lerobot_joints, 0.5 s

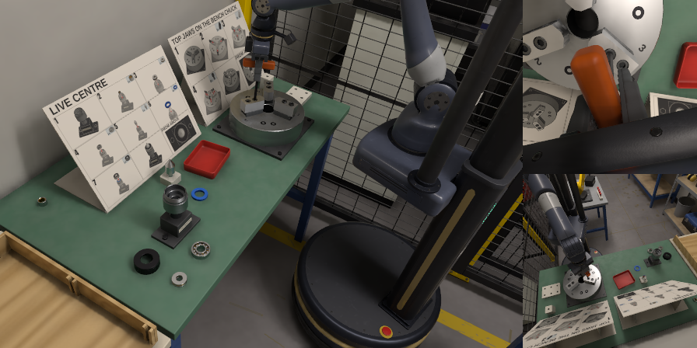R joints -31 39 72 0 69 168, 496 268 212, 0 0 -100, -69 73 0, 20. Torso joints 529. Base. Camera -291 1123 863, 47 -57 -67, -70 -71 11
{"j1.pos": -31.5, "j2.pos": 39.3, "j3.pos": 71.7, "j4.pos": 0.1, "j5.pos": 68.9, "j6.pos": 168.0, "grip.pos": 18, "t1.pos": 528.6, "forward.pos": 0.0, "left.pos": 0.0, "turn_left.pos": 0.0}

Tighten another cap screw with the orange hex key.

{"j1.pos": -31.5, "j2.pos": 38.7, "j3.pos": 71.3, "j4.pos": 0.3, "j5.pos": 69.8, "j6.pos": 129.4, "grip.pos": 0, "t1.pos": 528.6, "forward.pos": 0.1, "left.pos": -0.1, "turn_left.pos": 0.0}
